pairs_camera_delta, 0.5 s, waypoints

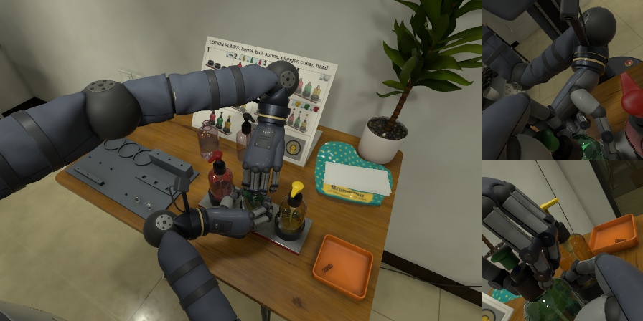R 30 88 637, 47 -35 81, 87 35 -35, 53, tips 14 13 124, 23 80 125, 6 81 125, -10 42 56, -22 41 51. L 31 47 596, 2 70 72, 33 -68 65, 24, tips 15 -26 125, 21 -67 126, 4 -65 126, -12 -65 122, -28 -66 109. Base. Camera 604, -1 -69 -72

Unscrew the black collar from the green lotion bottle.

R: position x=+0 y=+0 z=+0 grip=-15 thumb thumb_x=+4 thumb_y=+43 thumb_z=-13 index index_x=-2 index_y=-23 index_z=-5 middle middle_x=-1 middle_y=-22 middle_z=-6 ring ring_x=+0 ring_y=+0 ring_z=+0 little little_x=+1 little_y=-1 little_z=+1 | L: position x=+1 y=-1 z=+0 rotation rx=+0.3 ry=-2.3 rz=-1.9 grip=-18 thumb thumb_x=+2 thumb_y=-24 thumb_z=-8 index index_x=+0 index_y=+13 index_z=-4 middle middle_x=+0 middle_y=+6 middle_z=-3 ring ring_x=+0 ring_y=+4 ring_z=+0 little little_x=+1 little_y=+3 little_z=+0 | base forward=+0 left=+0 turn_left=+0.0
